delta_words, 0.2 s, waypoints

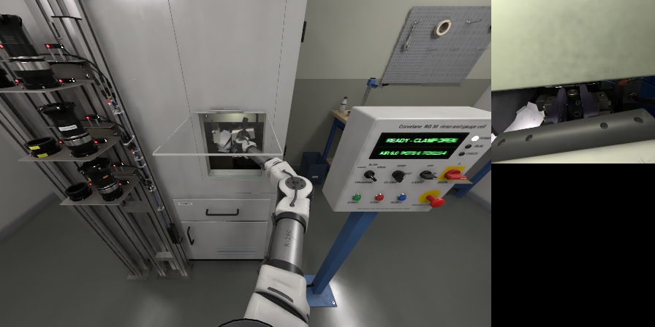R -12 348 872, -1 0 100, 99 -12 1, 25. Base. Head 0 34. Camera 620, 0 57 82, 100 0 0

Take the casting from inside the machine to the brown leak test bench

R up 4 near 5 close 25 B500500500
